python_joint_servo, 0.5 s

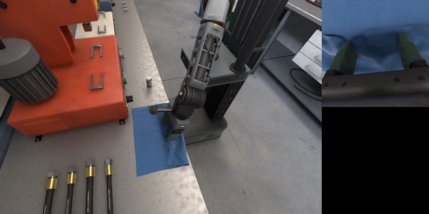R joints -57 44 87 -29 39 -104, 418 439 20, 38 2 -93, 4 -100 0, 75. Torso joints 504. Camera 525 728 578, -15 -58 -80, -97 24 1
arm.servo_j([-0.989, 0.770, 1.515, -0.505, 0.687, -1.823])
arm.gripper.move(0.075)
torso.move(0.504)

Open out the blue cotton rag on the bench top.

arm.servo_j([-0.984, 0.761, 1.514, -0.497, 0.693, -1.839])
arm.gripper.move(0.065)
